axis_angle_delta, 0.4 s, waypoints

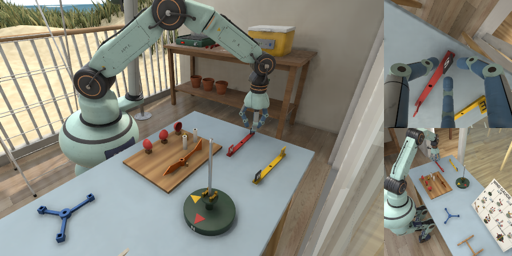R 451 357 804, 0 0 -100, 100 -1 0, 33, tips 0 -25 147, 21 12 147, -21 12 147. Base. Camera 741 -373 1240, -55 66 -51, 77 63 -2

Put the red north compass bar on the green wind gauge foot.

position: 0.0 0.0 -1.2; rotation: 0.13 -0.11 0.98 0.5; gripper: 3.3; index: 0.0 0.0 0.0; middle: 0.0 0.0 0.0
base: -0.1 0.0 0.0
